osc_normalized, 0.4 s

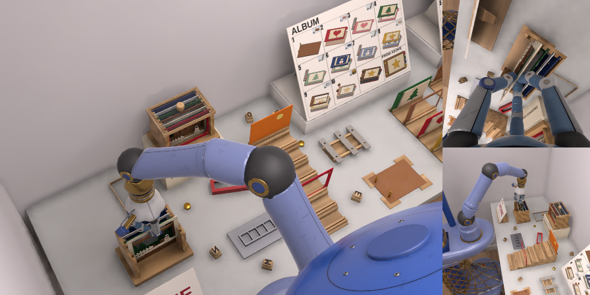R 495 172 174, -9 1 -100, 99 -13 -9, 0, tips 0 -7 147, 7 6 144, -5 6 146. Base. Camera -142 461 1424, 47 -37 -80, -63 -78 0

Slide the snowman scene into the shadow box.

[-0.002, 0.003, -0.061, 0.000, 0.000, 0.000, 1.00, 0.000, 0.000, 0.000, 0.000, 0.000, 0.000, 0.000, 0.000, 0.000, 0.000, 0.000, 0.000]
